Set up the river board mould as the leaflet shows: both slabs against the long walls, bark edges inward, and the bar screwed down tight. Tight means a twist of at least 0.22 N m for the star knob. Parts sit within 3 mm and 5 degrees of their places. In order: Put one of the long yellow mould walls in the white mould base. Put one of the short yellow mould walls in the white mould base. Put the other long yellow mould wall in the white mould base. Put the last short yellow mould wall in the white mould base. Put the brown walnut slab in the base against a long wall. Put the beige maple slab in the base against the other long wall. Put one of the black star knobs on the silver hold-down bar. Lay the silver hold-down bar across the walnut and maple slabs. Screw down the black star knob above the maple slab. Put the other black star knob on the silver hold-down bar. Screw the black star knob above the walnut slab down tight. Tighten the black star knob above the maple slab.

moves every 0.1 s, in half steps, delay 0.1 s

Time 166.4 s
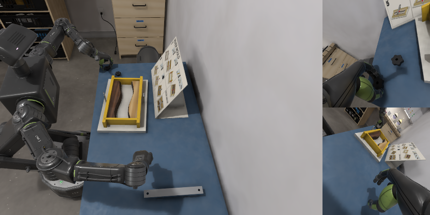C551 R487714338517599501493500600049t515515625i524579626m507579625r490540566l479540559e412675325 L416734526500600501424500435032t515476625i524430626m506430626r490460566l478461560e347684569

Lt501486497i499506499m500505498r500500497l501500497
Lt502481495i499509498m500507497
Lr500500497
Li499510497m499509497r500500497l500500498
Li499510498l500500498
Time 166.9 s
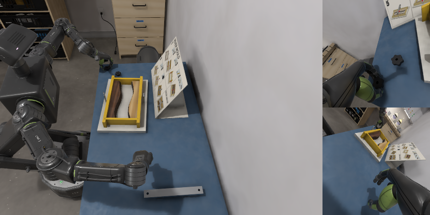C551 R487714338517599501493500600049t515515625i524579626m507579625r490540566l479540559e412675325 L416734526500600501424500435030t515474624i524430625m507430625r490460563l479461557e347684569

Lr500500497l500500498
Lr500500497l500499498
hold
Lr500499497l500499498
hold
hold
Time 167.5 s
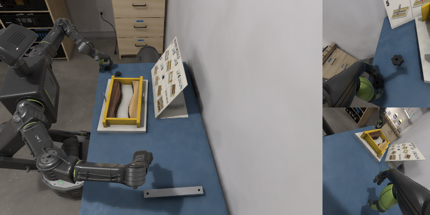C551 R487714338517599501493500600049t515515625i524579626m507579625r490540566l479540559e412675325 L416734526500600501424500435030t515475624i524430626m506430625r491459558l479459553e347684569

L498478501t501483496r499499499l500499498
L500456503
L500440503500504500500
L500434500498512501500m500508498r500499499
L502440499498520501500e483482500
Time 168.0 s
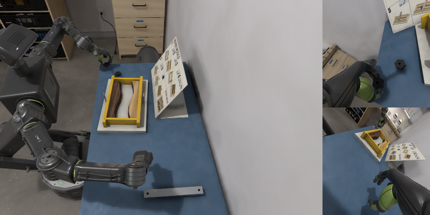C551 R487714338517599501493500600049t515515625i524579626m507579625r490540566l479540559e412675325 L416724527500600500422500437030t515475624i523431626m506430625r490458557l478458551e346682569

L504450495500528500500
L506456491500534500500
L510458490499534498500
L517462486499532498500
L520464480500532500500
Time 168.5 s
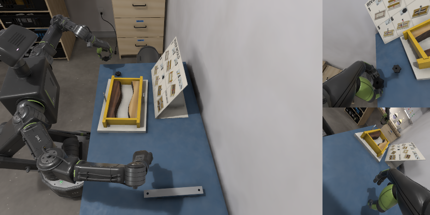C551 R487713338517599501494500600049t515515625i524579626m507579625r490540566l479540559e412675325 L419711524500600500408500462030t515475624i524431626m506430625r490458556l478458551e343679568

L523466477500534500500
L524470475499534498500
L529474472499532498500
L532476470500532500500
L536478464500534500500
